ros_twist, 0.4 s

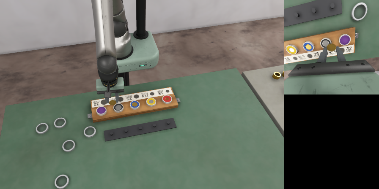R 391 -80 82, -2 0 -100, -10 -99 0, 30. Base. Camera 1066 -98 919, -62 14 -77, 22 98 0

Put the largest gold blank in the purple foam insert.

twist: {linear: {x: 0.004, y: -0.122, z: -0.047}, angular: {x: 0.00, y: -0.05, z: -0.18}}
gripper: {position: 0.021}
cmd_vel: {linear: {x: 0.000, y: 0.000}, angular: {z: 0.000}}
